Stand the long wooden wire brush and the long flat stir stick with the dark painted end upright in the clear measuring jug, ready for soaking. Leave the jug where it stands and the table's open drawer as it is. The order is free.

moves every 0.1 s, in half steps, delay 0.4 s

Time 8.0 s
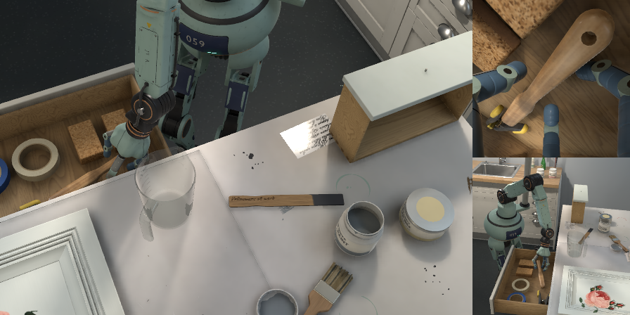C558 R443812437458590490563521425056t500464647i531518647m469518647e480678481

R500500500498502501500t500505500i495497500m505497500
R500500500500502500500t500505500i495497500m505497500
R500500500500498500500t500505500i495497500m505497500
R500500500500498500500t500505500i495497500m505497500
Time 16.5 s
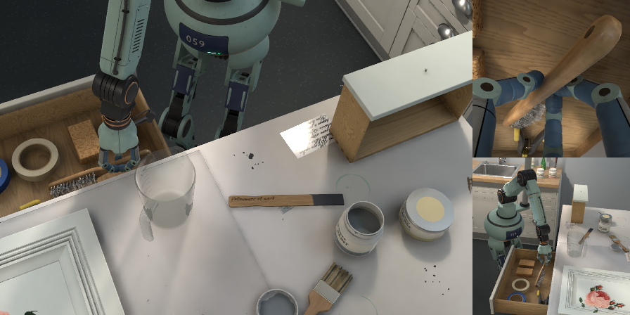C558 R446797430494598481516482403006t500483646i505506643m495507642e473666493

R511394491491518474500i477478477
R515396493489518472500
R515396493488518474500
R515396493488516474500
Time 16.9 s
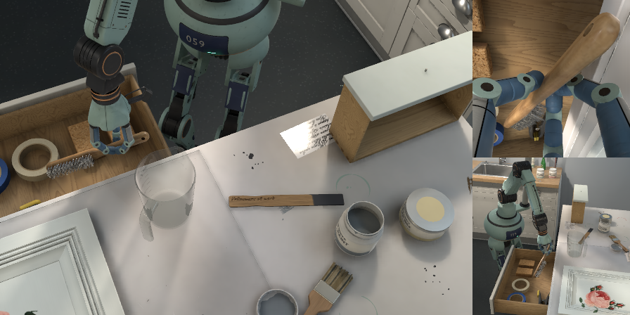C558 R447777429505597477501477403006t500483646i505506643m495507642e475658501

R516396494488516471500i477477477
R516398494488516471500
R515398495488516471500
R515396495487516469500t499531479i478476477
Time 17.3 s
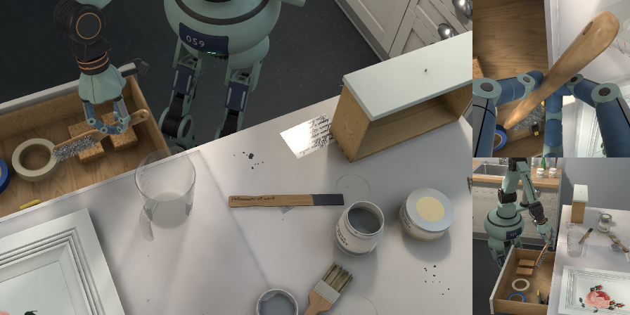C558 R451751427521592466480470407006t500483646i505506643m495507642e478649513

R516398494487516469500
R516402491487516469500
R519406486487516469500
R523414480487514469500
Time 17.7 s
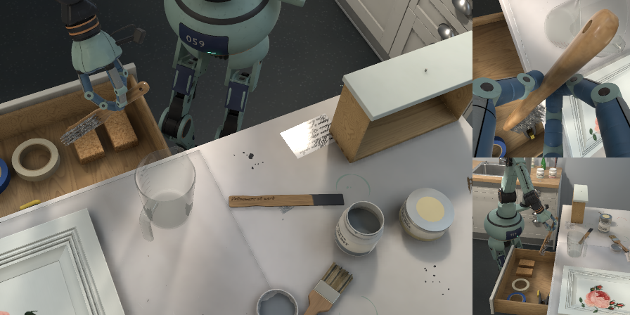C558 R455731426534583456464468412006t500483646i505506643m495506642e480646519

R529426472487514469500t499531478i479476477
R534438457485512468500t499532478
R541454446485512468500t499532478
R544474435487512466500t499532478i480475478
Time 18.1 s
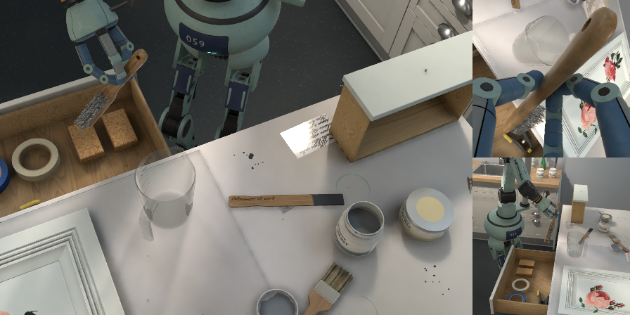C558 R459708424545568443446470421006t500483646i505506643m495506642e482643526

R551490427490512467500t499532478
R552508423491510468500t499532478
R552518426492510470500t499532478
R543524436495510476500t498532478
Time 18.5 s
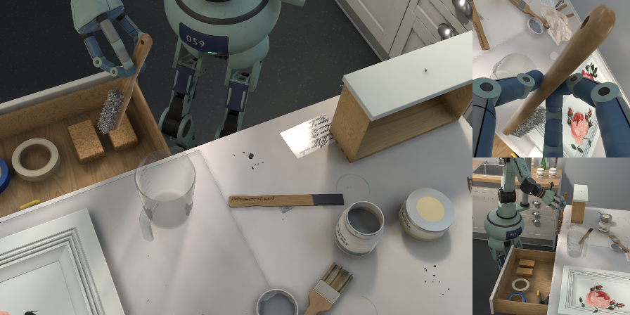C558 R467694415553550432433477430006t500483646i506505643m496506642e483642525

R533524453497508481500t498532478i480476479
R520516475498506489500t498532478
Rt498532478
Rt498532478
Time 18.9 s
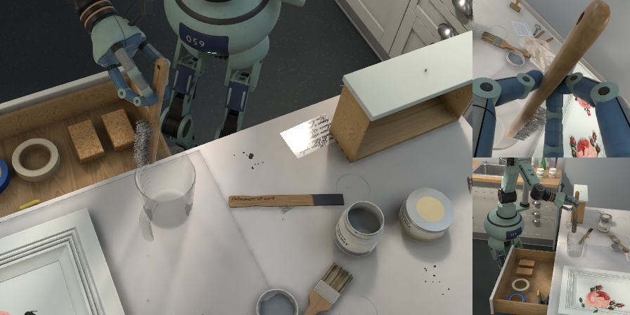C558 R478694398558532425423490437006t500483646i506505643m496506642e482646517

Rt498532478i480476479
R501502502501500502500t498533477
R507504505507500502500t498533477
R512508508511502501500t498533477i480476479
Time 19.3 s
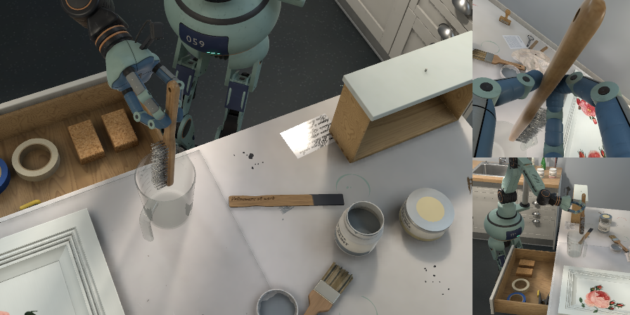C558 R483697391557525422420496440006t500483646i507505644m497506641e482648513

R514520507513502500500t498533477
R511534504514502501500t498533477m522482477
R507552499511502501500t498533477
R505562493508502501500t498533477
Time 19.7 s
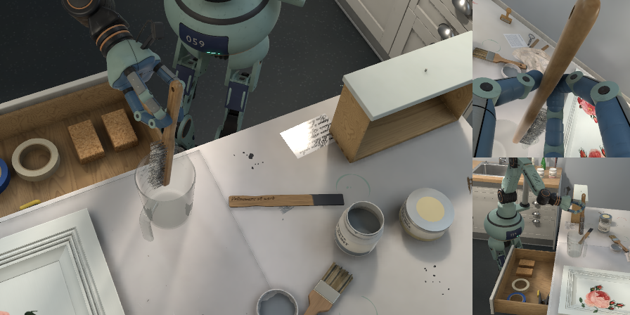C558 R483697392557527423420497440006t500483646i508504644m498506641e482648513

R502568490507502502500t498533477
R502568490506500500500t498533477i479477479
R502568490506500500500t498533477
R502566490506502500500t498533477
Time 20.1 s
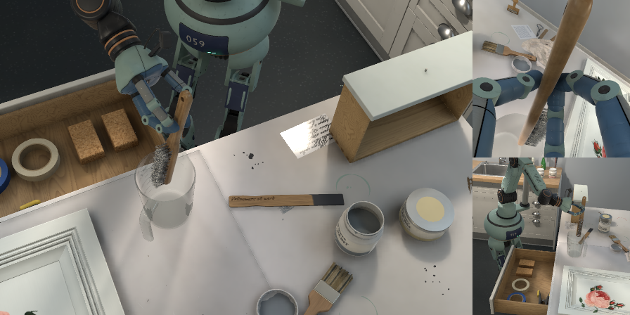C558 R486707392556535425419503442006t500483646i509504644m499506641e483649511

R502562490506502500500t498533477
R501558492506502500500t498533476
R500548494t498533476
R502538496503500500500t498533476
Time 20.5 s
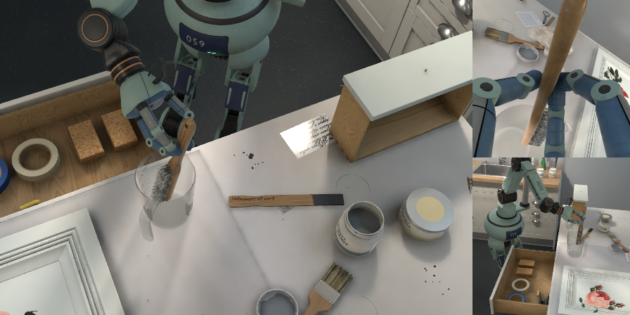C558 R486722390555538426419505442007t500483646i509504644m500506640e480654504

R502528496t498533477i478477480
R500518497501500502500t498533477
R500510500t498533476
R500502500t498533476
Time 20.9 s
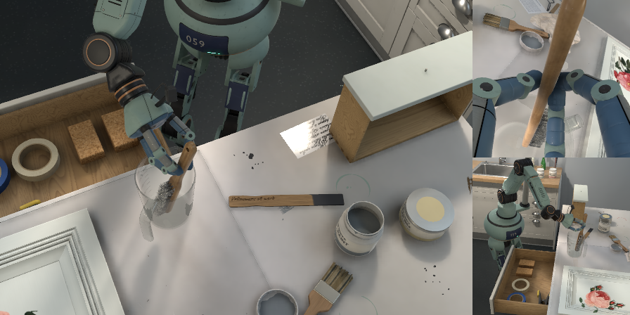C558 R486733388554541427418507443007t500483646i509504644m500506640e479657500

Rt498533476
Rt498533476
Rt498533476
R496500498502502496500t498533476
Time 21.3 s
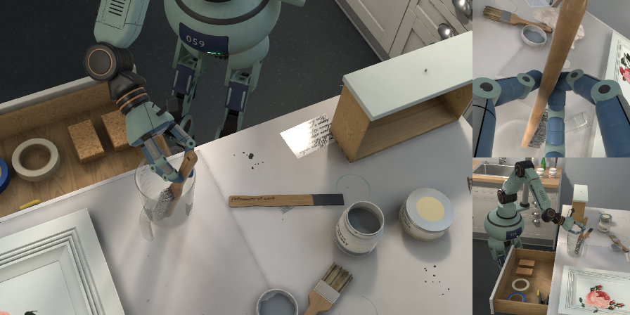C558 R487737388554542427418508443007t500483646i510504645m500506640e479659498

R490500498504502489500t498533476
R486502496504502486500t498533476
R485502495505502485500t498533476
R488502495505502485500t498533476m520483478
R492502497504502489500t498533476
R496500498502500493500t498533476i477478479m519482478
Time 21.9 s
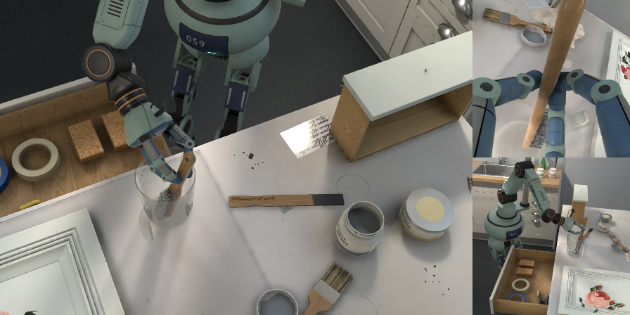C558 R486738387555541427418512444007t500483646i510504645m501507640e478660497

R497500500500500497500t498533477m518481479
Rt498533477m519482479
Rt498533477
Rt498526484i480486486m515487485
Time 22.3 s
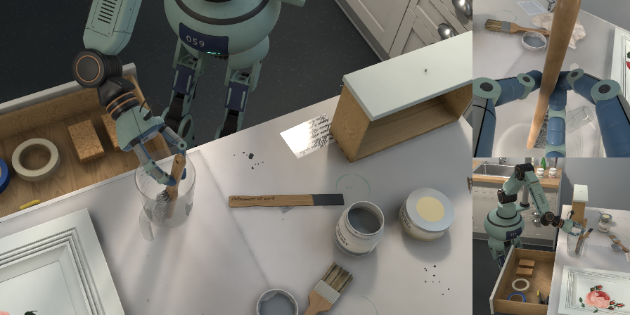C558 R483738386559537428419523446008t500483645i510504645m502507640e475663495

Rt499509496i493493496m505495496
Rt500499500i501500500m499500500
Rt500497500i502501500m497501500
Rt500496499i504502499m496502500
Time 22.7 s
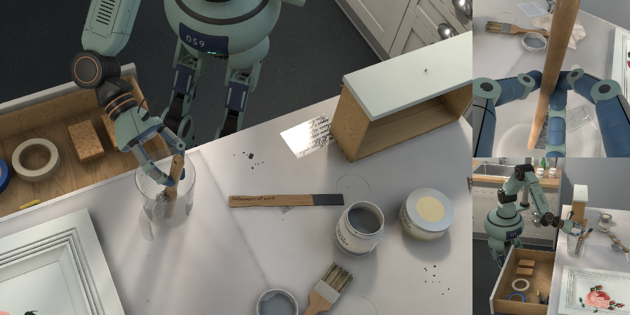C558 R483738386559537428419524446008t500483645i510504645m502507640e475663495

Rt500485500i514509500m480508504
Rt500483501i514509501m477510506
Rt500491501i511508501m479505505
Rt500500501
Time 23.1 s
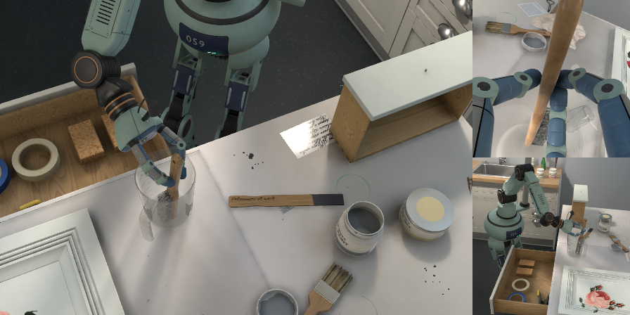C558 R483738386559537428419523446013t500480646i513505646m500509640e475663495

Rt500503500m494499501
Ri501501500m497500501
hold
hold
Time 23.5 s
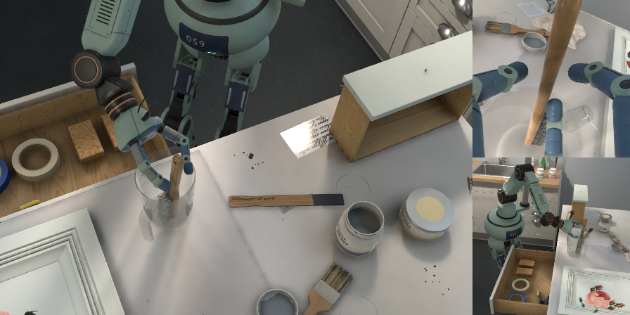C558 R483738386559537428419523446046t500466647i527515646m476516646e475663495

Rm499500500
R497494505t500491500i508505500m491505500
R488482513
R478470524
R472460532i503502500
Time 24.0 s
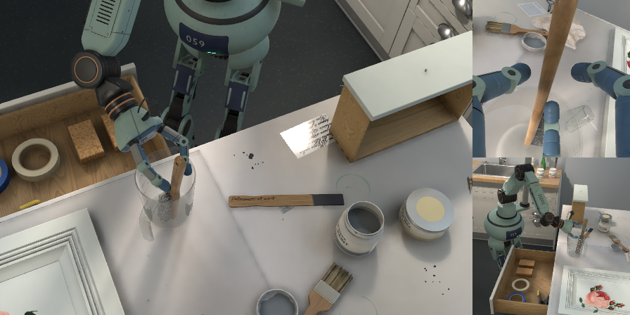C558 R483738386559537428419523446047t500468647i528515646m474516647e475663495

R469454537t500499500
R466452540
R470454536
R477462531
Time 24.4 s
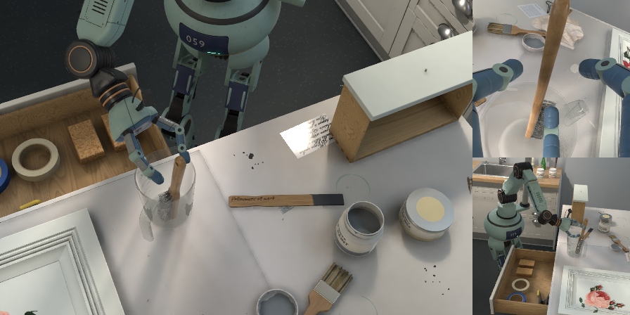C558 R479733390559537428419523446065t500459647i535520647m465520647e475661498

R484476522
R492490509
hold
hold
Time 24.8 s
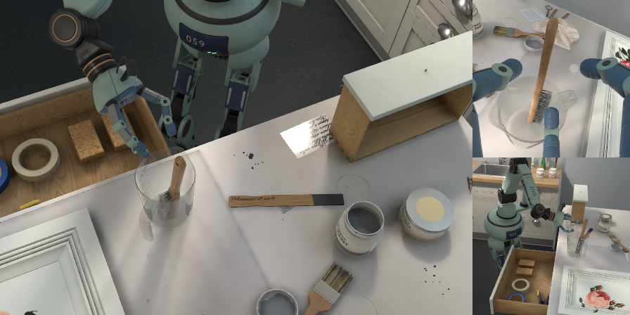C558 R473723399559537428419523446066t500459647i536520647m465521647e474655506

hold
Rt500498501i502501501m498501501
Rt500488503i510506503m489506503
Rt500476503i523513503m477513503
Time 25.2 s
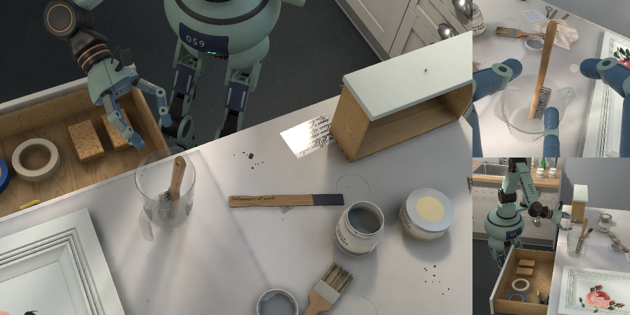C558 R471721401559537428419523446066t500459647i536520647m465521647e475653508

Rt500465499i530517499m470517499
Rt500474498i525515497m475514497
Rt500484497
Rt500492498
hold
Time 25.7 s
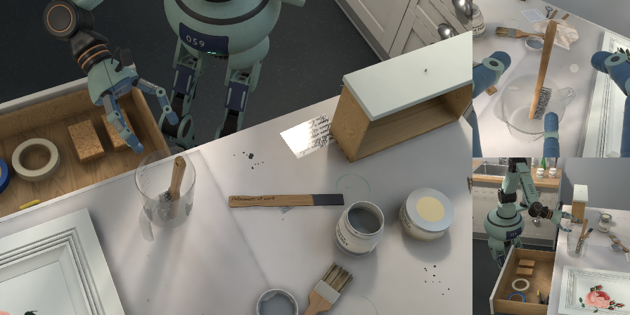C558 R471721401559537428419523446115t500434650i557532650m443533650e474653508

Rt500499499
R509500498503496503500t500514500i490494500m510494500
R526500496502490509500
R543502495505486515500t500511500i491495499m508495499
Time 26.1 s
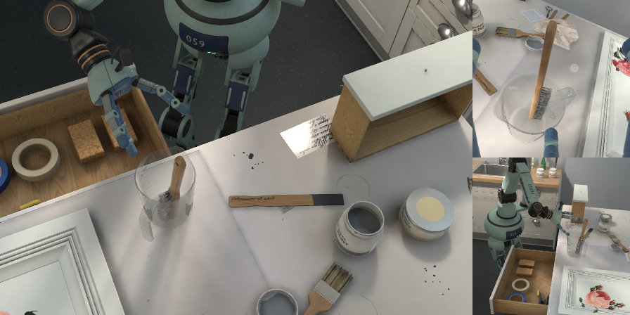C558 R471721401559537428419523446142t500417647i571541647m429541647e474653508

R556502494507480520500t500507500i492495499m508496499
R564504495508476525500t500505499i491495499m509495499
R565506496508476525500t500505500i490494500m509495500
R565508496507476526500t500506500i489494500m510494500
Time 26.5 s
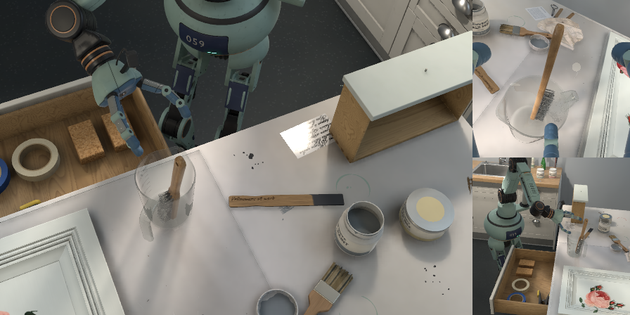C558 R475721400560540431421521442126t500430647i561535647m439535648e475653508

R565512496507476526500t500507500i489494500m510494500
R565516496507476526500t500508500i490494500m510494500
R563522496507476526500t500508500i490494496m510494498
R558528497507476526500t500508500i490494492m510494494
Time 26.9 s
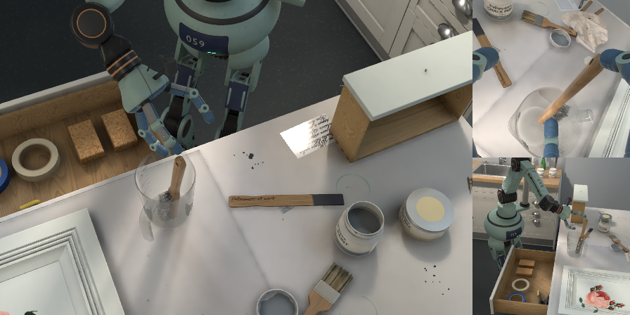C558 R489723399562555445429511430105t500437647i551529646m448530647e480652507

R555534500507474526500t500508500i494496494m510494490
R550540499508476528500t500509499i495497494m505497494
R546546498508478528500t500512493i496498494m504498494
R540552497508478528500t500512490
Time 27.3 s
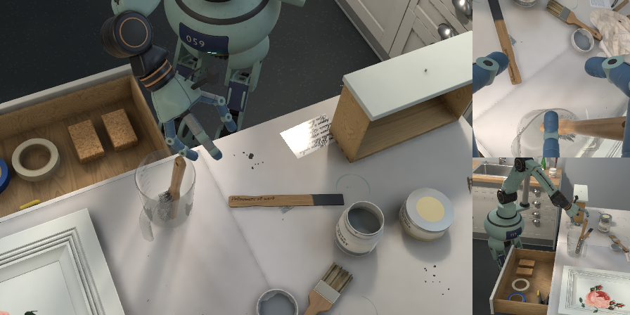C558 R504729398558572461443500418075t500448647i535521643m463521644e487654502

R534558500508478528500t500507493m502499497
R530564498508478528500t500504495
R527566498508478528500t500502497
R523570499508478528500t500502500i497498499m503498499
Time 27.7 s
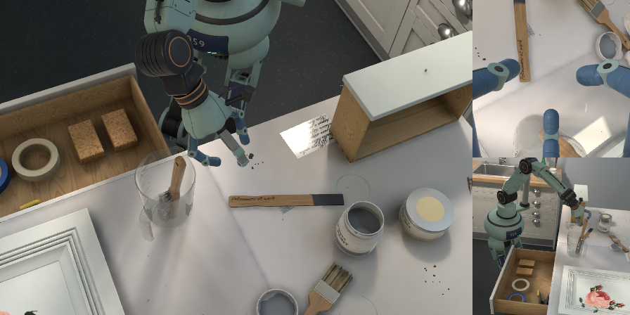C558 R513737398549583473457496410057t500460643i530517636m470517637e491657498

R520572499508478528500t500503501i492495497m508496497
R517570498507478526500t500500499i500500501m499500500
R516570497505480527500m497502501
R511562498505482524500
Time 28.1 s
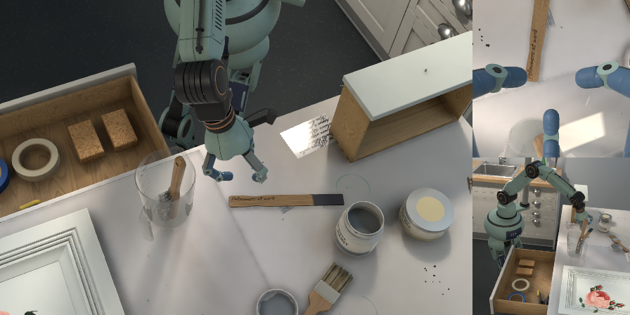C558 R519752398533593486475495403052t500466635i529517634m471517635e497663490

R510550499504484520500i502501500
R506534500503490513500
hold
R500502500
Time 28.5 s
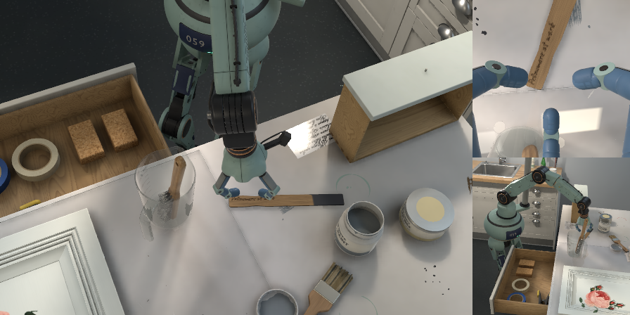C558 R522768398515599495491497400049t500467635i527516635m472516634e504672482

hold
hold
R502512499501496504500
R503524497501492507500
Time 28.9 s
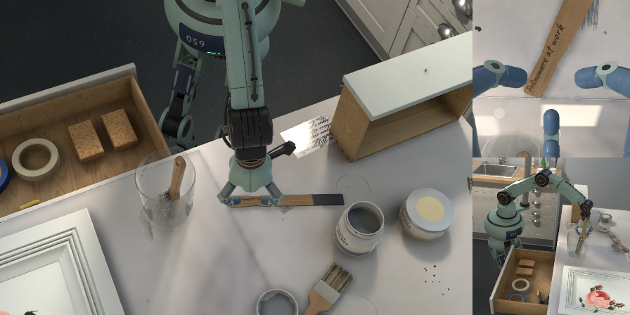C558 R523774398508600498497498400051t500466635i529517634m471517634e507678478

R504530499502492509500
R503528497502494509500
R502528499500496506500
R502526499500498503500
R500522500
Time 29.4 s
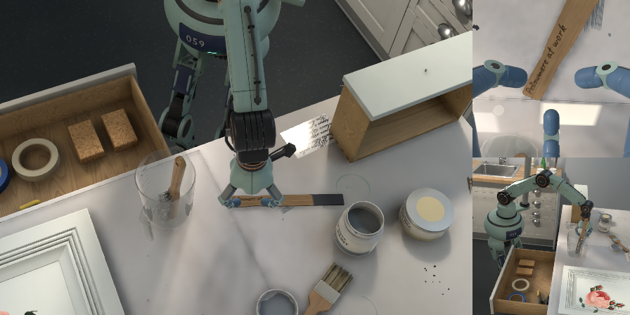C558 R523776398505600499500499400051t500466635i529517634m471517634e509679477

R500520500
R500516500
R500512500
R501512502
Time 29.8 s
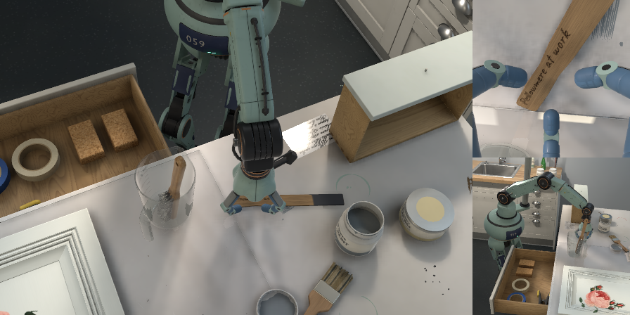C558 R524783397501600500504500400051t500466635i529517634m471517634e510684475

hold
hold
Rt500506498i496497499m505497499
hold
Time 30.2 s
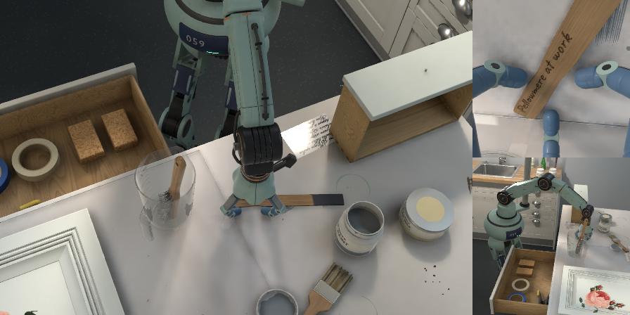C558 R524785397500600500504500400051t500466634i529517634m471517634e510685474

Ri496498499
Rt500501500i496498500m504498500
Ri496498501m504498501
Rt500503501
Rt500505501i496498501m503498501
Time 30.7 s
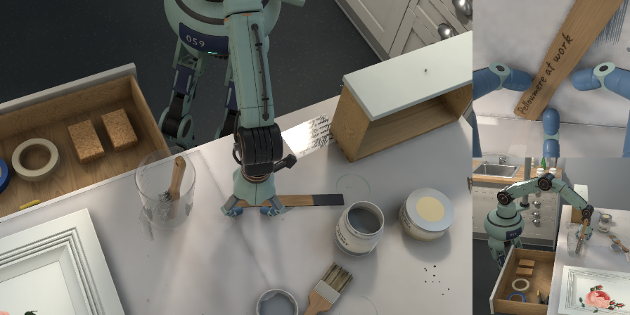C558 R524785397500600500504500400042t500472632i526515632m475515632e511685474

Rt500500501i496498501m503498501
Rt500499500i501500500m504497500
Ri501500500
Rm504497500
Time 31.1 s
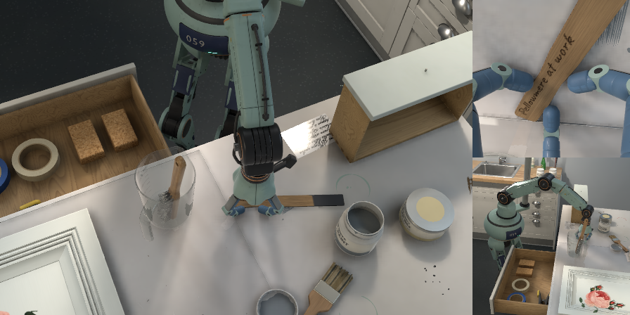C558 R524785397500600500504500400036t500473633i522513632m478513632e511685474

hold
Rm503497500
Rt500503499i498499499m501498499
Rt500505499i495497498m504497498
hold
Rt500504499
R500506500500500500500i498497499
hold
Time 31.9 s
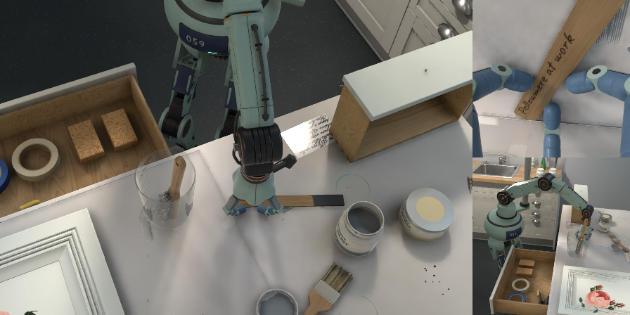C558 R524785397500600500504500400033t500473632i520512632m482512632e511685474

hold
R500502500i499497499m502496499
R500496500
R500490500
R500484500
R500480500
R500476500500498503500t500505498i500497499m500496499
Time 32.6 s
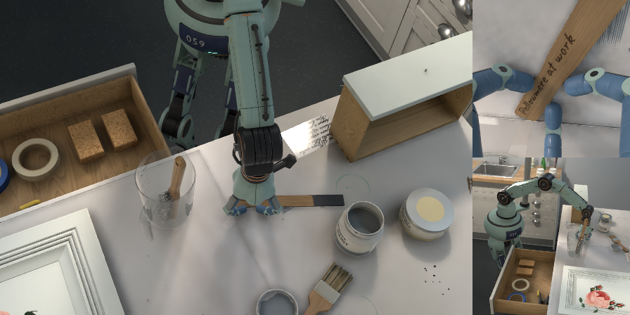C558 R524785397500600500504500400031t500473632i518512632m483512632e511685474

R498470501498496507500
R498462501496496511500
R497448503494494518500t500504498i499498499m501497498
R493436504493492522500
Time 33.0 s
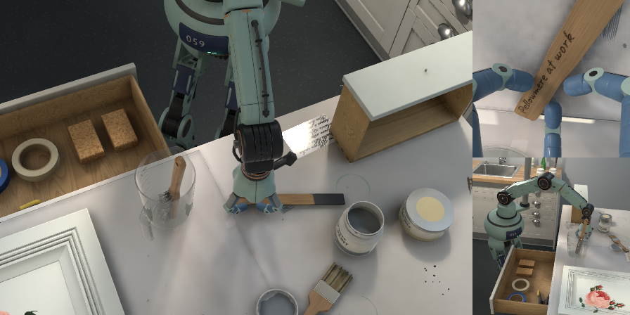C558 R524782397500600500504500400030t500473633i518512632m484512632e511683475

R493428504491490526500
R493422504489490530500
R491418505488490532500
R488416505488490532500
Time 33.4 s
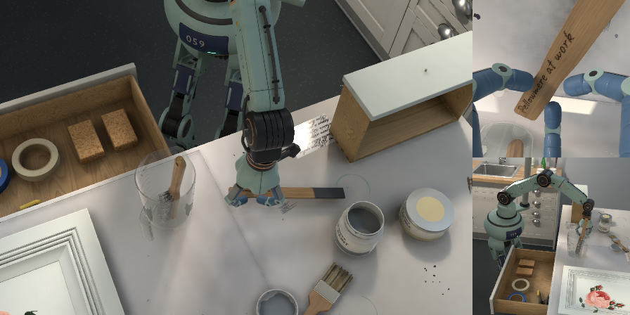C558 R522772398489599496508497400030t500473633i518511631m484511631e513676480

R487416506489490533500
R490416506489490533500
R490418506488490532500
R490418506486490533500
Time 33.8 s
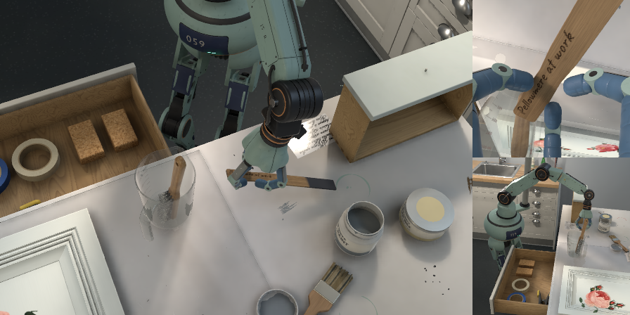C558 R520756398471595488516492402030t500473633i518511631m484511631e516670485

R491418508486490533500
R491416508486490533500
R492418507486490533500
R494420508488490532500
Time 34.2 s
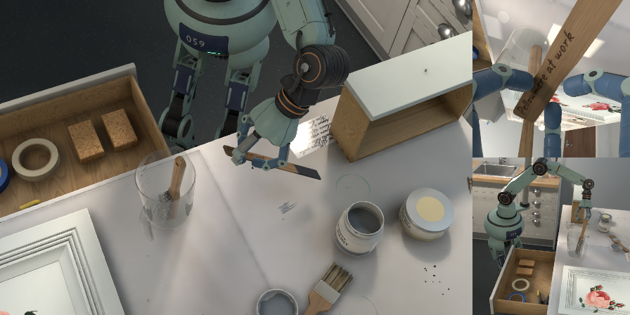C558 R517735400449582475527488405029t500473633i518511631m484511631e519661494

R492420507488490532500
R492422507486490533500
R487428506486492533500
R483434504486492533500
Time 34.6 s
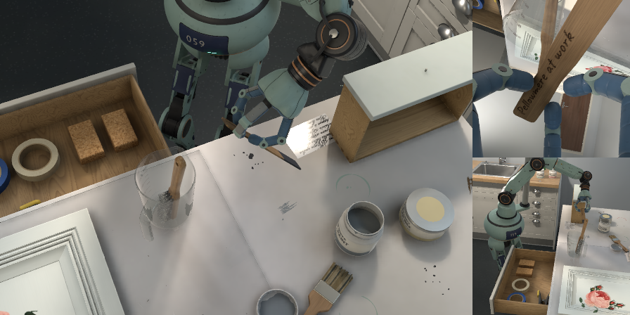C558 R515718401435567464537486408029t500473633i517511631m484511631e520657500

R476440500486492533500
R469450498486494533500
R461466494486494533500
R452478491486494533500
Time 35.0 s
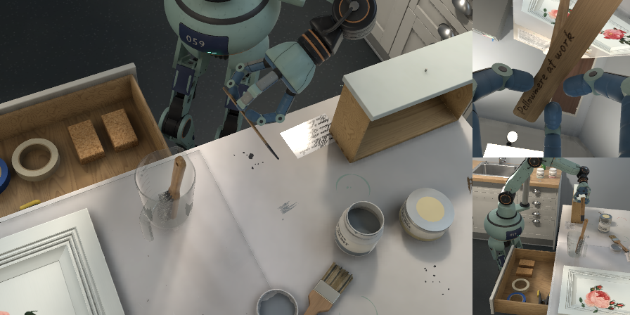C558 R512699402423543452547488413029t500473633i517511631m484511631e519652507

R447494488489494533500
R446510486492494531500
R450518488494494526500
R460520490494494521500
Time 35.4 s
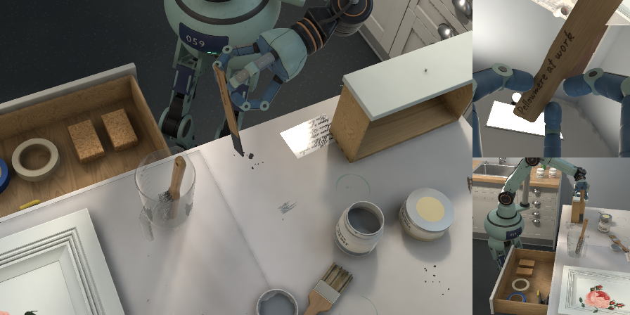C558 R506689402418521446554492416029t500473633i517511631m484511631e517650508

R478512496496496511500
hold
R500500500
hold
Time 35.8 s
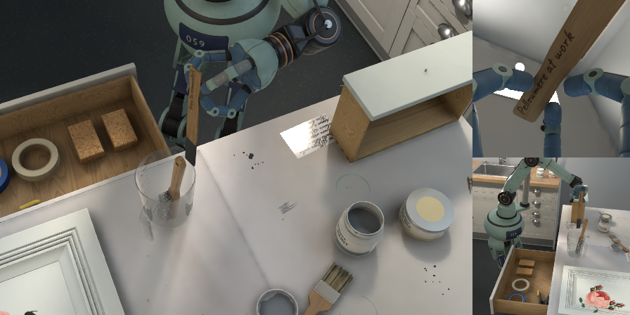C558 R494689399419498442558499419029t500473633i517511631m484511631e514651506

R500502500
R504510507
R506522513
R507534515503500500500
R505542512
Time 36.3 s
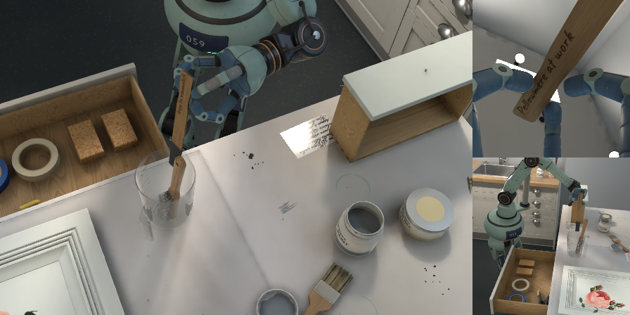C558 R491690398420493440560501420029t500473633i517511631m484511631e513651505

R504552507
R503560503
R501564502503502500500
R499566498
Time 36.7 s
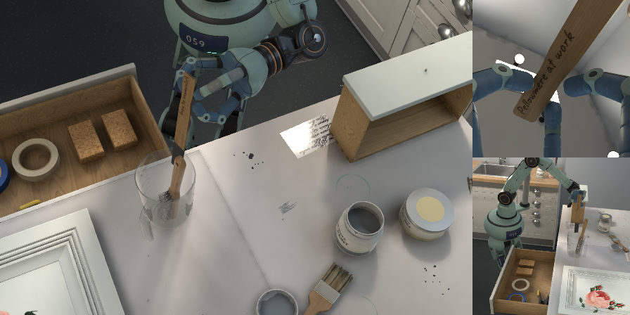C558 R492695400420494440560502420029t500473633i517511631m484511631e513652505

R497568497
R497568497
R497560497
R499556498503500500500
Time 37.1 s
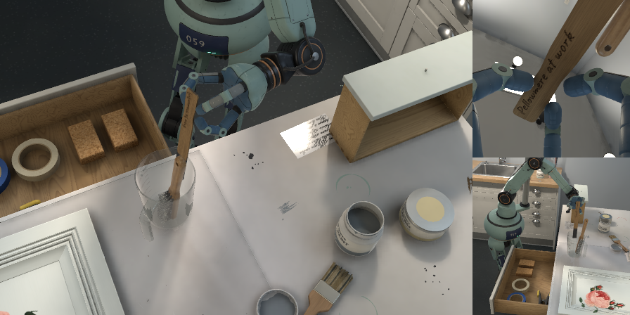C558 R493707401420494440560503420029t500473633i517512631m484511631e516656500

R499546498
R499536498
R499526498
R500518500
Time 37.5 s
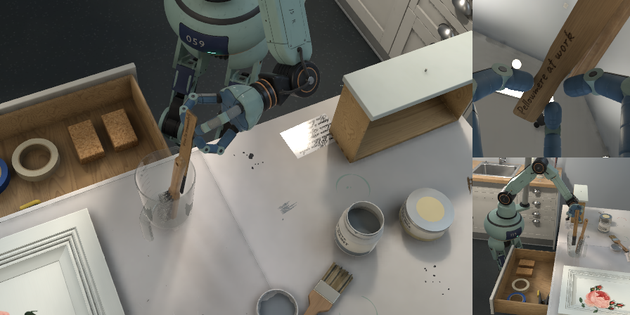C558 R492723400420495441559503420029t500473633i517512631m484511631e519664491

R500508500
hold
R500500500
hold
